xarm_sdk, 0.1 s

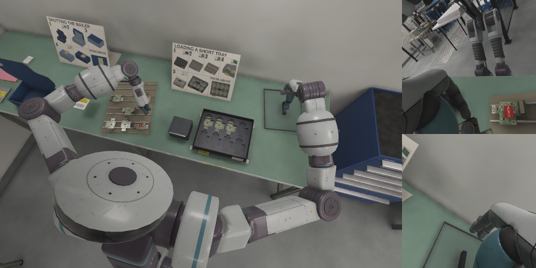R 787 -484 238, 0 0 -100, 100 0 0, 119, tips 21 -14 152, 30 130 154, 6 130 155. L 605 284 124, 5 1 -100, 74 68 4, 0, tips 24 -43 133, 27 -71 136, 9 -54 81. Base. Camera 104 -201 1112, 39 11 -91, 25 -97 -1
right.set_servo_cartesian([787.1, -483.6, 237.9, -180.0, 0.0, 90.0])
right.set_gripper_position(850)
right.move_thumb(21.3, -13.6, 151.9)
right.move_index(29.9, 129.6, 153.6)
right.move_middle(5.8, 130.3, 154.5)
left.set_servo_cartesian([604.9, 283.5, 123.6, 177.8, 1.5, 132.4])
left.set_gripper_position(0)
left.move_thumb(24.1, -43.5, 133.3)
left.move_index(27.3, -71.2, 135.7)
left.move_middle(9.0, -54.2, 81.3)
base.move(0.0, 0.0, 0.0)

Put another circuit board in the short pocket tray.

right.set_servo_cartesian([787.5, -483.7, 237.8, -180.0, 0.0, 90.0])
right.move_thumb(21.2, -13.5, 151.9)
right.move_middle(5.7, 130.2, 154.5)
left.set_servo_cartesian([612.3, 225.8, 129.0, 178.1, 3.5, 148.0])
left.move_thumb(24.3, -47.3, 131.5)
left.move_index(27.6, -67.9, 133.8)
left.move_middle(9.0, -54.2, 81.2)
base.move(0.1, 0.0, 0.0)
